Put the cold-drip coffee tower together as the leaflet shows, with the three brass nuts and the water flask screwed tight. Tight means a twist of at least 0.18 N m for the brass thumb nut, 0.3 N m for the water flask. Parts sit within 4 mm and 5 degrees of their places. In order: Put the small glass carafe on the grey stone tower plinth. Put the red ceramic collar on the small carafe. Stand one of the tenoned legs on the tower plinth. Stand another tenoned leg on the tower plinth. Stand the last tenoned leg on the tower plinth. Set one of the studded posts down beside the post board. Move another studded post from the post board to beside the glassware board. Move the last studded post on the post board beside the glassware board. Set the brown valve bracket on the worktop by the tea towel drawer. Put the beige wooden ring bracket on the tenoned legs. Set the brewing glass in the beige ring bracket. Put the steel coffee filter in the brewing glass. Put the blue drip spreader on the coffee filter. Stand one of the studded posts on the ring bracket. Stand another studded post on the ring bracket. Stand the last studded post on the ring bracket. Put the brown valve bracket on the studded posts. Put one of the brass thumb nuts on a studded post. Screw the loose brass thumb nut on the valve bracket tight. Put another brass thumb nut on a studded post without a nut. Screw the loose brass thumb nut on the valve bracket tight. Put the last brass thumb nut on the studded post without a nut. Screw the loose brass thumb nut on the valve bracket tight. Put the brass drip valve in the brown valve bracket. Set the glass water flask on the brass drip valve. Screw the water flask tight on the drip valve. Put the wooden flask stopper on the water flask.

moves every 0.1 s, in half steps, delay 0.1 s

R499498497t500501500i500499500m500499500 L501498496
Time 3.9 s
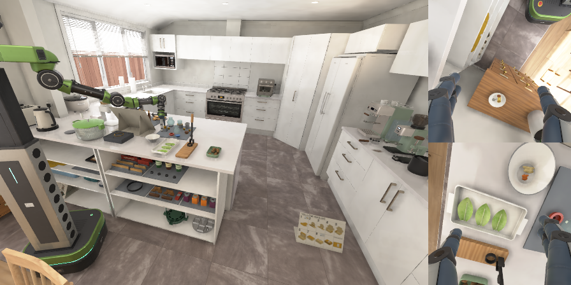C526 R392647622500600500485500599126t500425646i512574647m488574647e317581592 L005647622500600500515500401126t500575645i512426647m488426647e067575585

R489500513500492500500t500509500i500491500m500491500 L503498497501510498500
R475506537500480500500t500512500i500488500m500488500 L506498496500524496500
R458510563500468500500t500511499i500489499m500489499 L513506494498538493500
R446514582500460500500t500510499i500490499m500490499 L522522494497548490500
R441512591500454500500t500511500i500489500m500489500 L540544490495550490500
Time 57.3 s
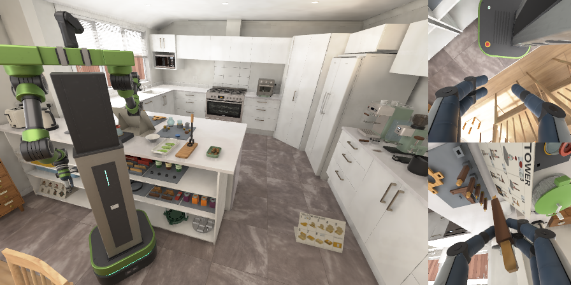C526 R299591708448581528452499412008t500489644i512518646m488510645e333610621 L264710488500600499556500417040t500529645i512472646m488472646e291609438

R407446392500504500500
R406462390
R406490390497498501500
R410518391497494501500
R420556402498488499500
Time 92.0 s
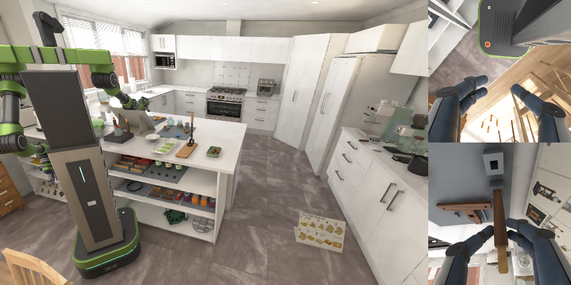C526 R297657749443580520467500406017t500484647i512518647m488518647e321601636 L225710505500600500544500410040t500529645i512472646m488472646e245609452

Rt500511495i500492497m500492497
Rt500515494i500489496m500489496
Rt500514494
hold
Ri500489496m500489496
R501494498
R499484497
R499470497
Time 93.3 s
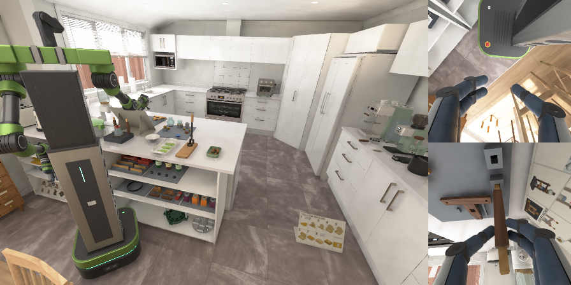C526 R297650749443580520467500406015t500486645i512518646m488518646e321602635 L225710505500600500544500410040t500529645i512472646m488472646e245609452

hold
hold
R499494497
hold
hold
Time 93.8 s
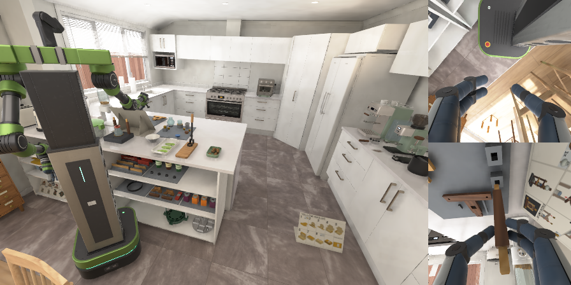C526 R298646750443580520467500406015t500486645i512518646m488518646e321602635 L225710505500600499544500410040t500529645i512472646m488472646e245609452

R519476486500512500500
R540456475500524500500
R568438458498538499500
R587432444497546501500
R600438432497550501500t500512495
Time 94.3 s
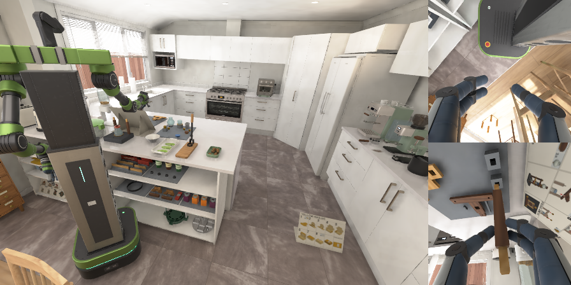C526 R302641747445580525458500409015t500486645i512518646m488518646e322607631 L225710505500600499544500410040t500529645i512472646m488472646e245609452

R605446425499552502500
R608450422500554500500
R610452419500554500500
R609454414498554499500
R611456409497554501500
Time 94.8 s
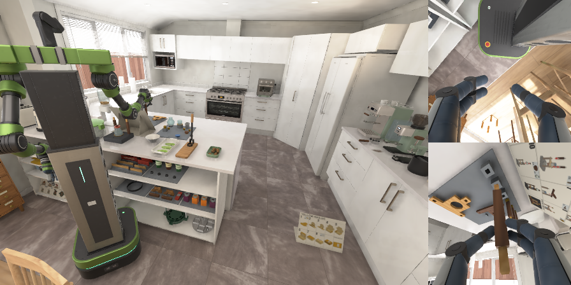C526 R322631734457580542430499429015t500486645i512518646m488518646e325618618 L225710505500600500544500410040t500529645i512472646m488472646e245609452

R610458401497552501500
R608462396497552501500
R601470391498552499500
R594476387498554499500
R587484384498554499500
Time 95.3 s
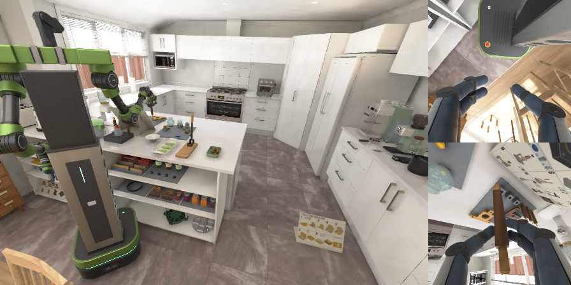C526 R344623716473580554409498458015t500486645i512518646m488518646e328625607 L225710505500600500544500410040t500529645i512472646m488472646e245609452

R580490379498554499500
R573496376498554499500
R566504371498554499500
R551512365499554502500
R535520361499552502500
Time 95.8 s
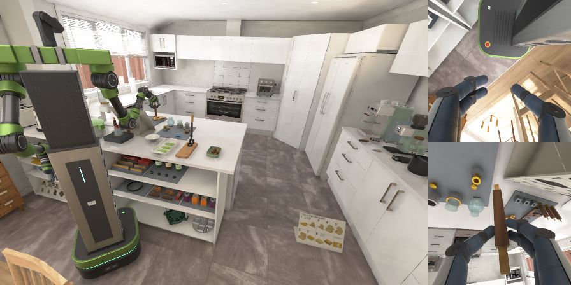C526 R360621693494580560400498493015t500486645i512518646m488518646e328631594 L225710505500600500544500410040t500529645i512472646m488472646e245609452

R515530360497552501500
R496538359498550499500
R478544365498546499500
R466548373498542499500
R463544393498534499500
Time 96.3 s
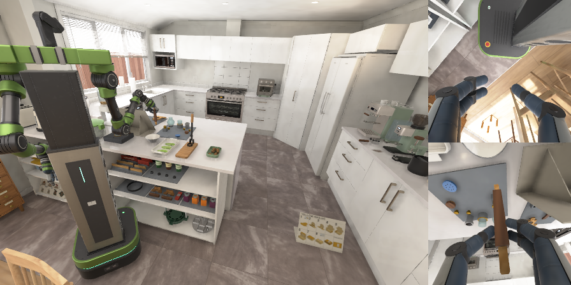C526 R363627666514580558404497527015t500486645i512518646m488518646e322636573 L225710505500600500544500410040t500529645i512472646m488472646e245609452

R463538414497528501500
R474526447
R485514473
hold
R497502497498500499500
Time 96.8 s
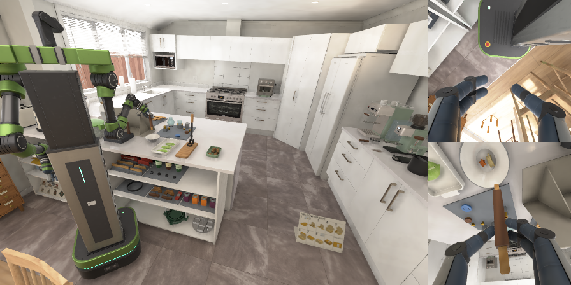C526 R357633650524580555410497543015t500486645i512518646m488518646e318636557 L225710504500600500544500410040t500529645i512472646m488472646e245609452

hold
R498500499
hold
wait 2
R499500502
R500502504
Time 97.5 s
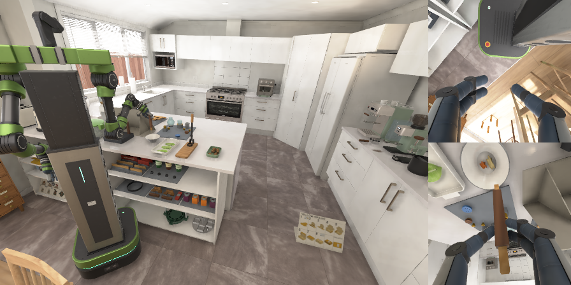C526 R357634650524581554410498543015t500486645i512518646m488518646e318636556 L225710504500600500544500410040t500529645i512472646m488472646e245609452

hold
hold
hold
hold
Rt500511496i500488496m500488496 B500502499
B501509496
